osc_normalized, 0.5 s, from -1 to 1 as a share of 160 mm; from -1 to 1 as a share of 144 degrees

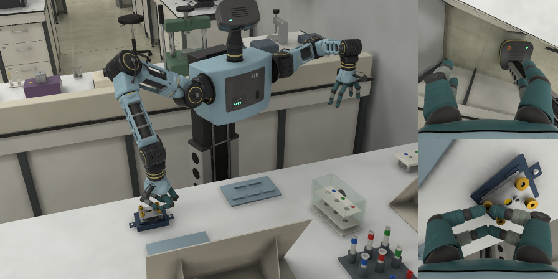R 245 -485 53, -4 6 -100, -84 -54 0, 5, tips 19 -11 110, 19 10 109, -19 6 108, -19 -6 107. L 279 403 211, 0 0 -100, 0 -100 0, 112, tips 19 66 131, 19 -66 131, -19 -66 131, -19 66 131. Base. Camera 1361 -1053 988, -72 50 -48, 59 81 -4

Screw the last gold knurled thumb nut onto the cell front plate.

[0.105, -0.019, 0.001, -0.002, 0.000, -0.422, 1.00, 0.000, 0.000, 0.000, 0.000, 0.000, 0.000, 0.000, 0.000, 0.000, 0.000, 0.000, 0.000, 0.002, 0.002, -0.001, 0.000, 0.000, 0.000, -1.00, 0.000, 0.000, 0.000, 0.000, 0.000, 0.000, 0.000, 0.000, 0.000, 0.000, 0.000, 0.000, 0.000, 0.000, 0.000]
